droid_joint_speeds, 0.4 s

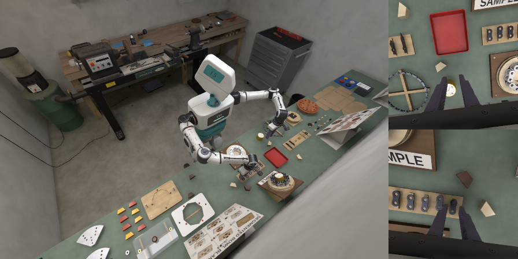R joints 92 11 -95 68 93 -87 57, 539 -43 903, 0 -1 -100, 0 -100 1, 30. L joints 100 63 -85 107 99 -102 46, 423 314 1007, 0 0 -100, 1 -100 0, 32. Torso joints 345. Base. Camera 757 -598 2095, -52 32 -79, 54 84 -1

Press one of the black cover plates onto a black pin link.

[-0.01, 0.01, 0.00, 0.00, 0.00, 0.02, -0.01, 0.76, 0.00, 0.00, 0.00, 0.00, 0.00, 0.00, 0.00, 0.75, 0.000, 0.000, 0.000, 0.000]
